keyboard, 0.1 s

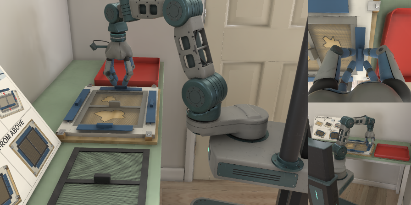R -133 438 1165, 0 100 0, 73 0 69, 37, tips 0 -28 157, 28 0 158, 0 28 158, -28 0 157. Base. Camera 487, 0 42 91, 100 -1 0

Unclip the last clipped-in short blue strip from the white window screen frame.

> d1 f7 x6 thumb 0 5 0 index -5 0 0 middle 0 -5 0 ring 5 0 0
